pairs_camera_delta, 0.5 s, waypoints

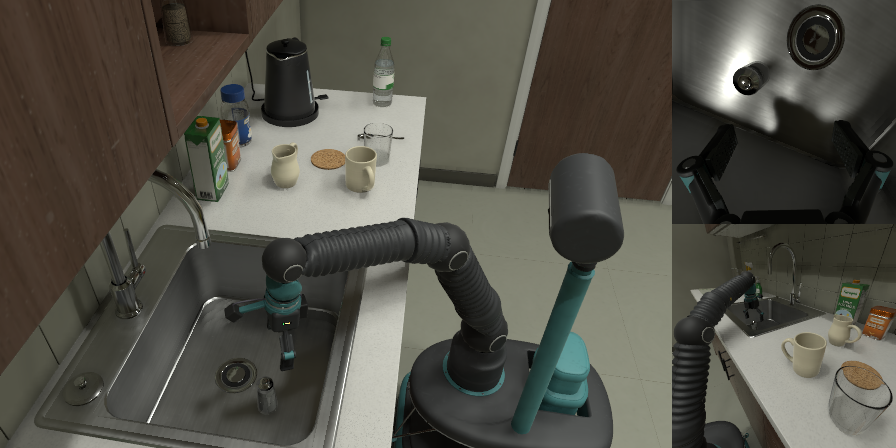R -113 247 1120, -10 79 61, -32 -60 73, 96. Camera 1024, 0 -77 -63

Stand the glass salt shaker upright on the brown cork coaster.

position x=-7 y=+14 z=-15 rotation rx=-3.5 ry=-17.1 rz=-6.0
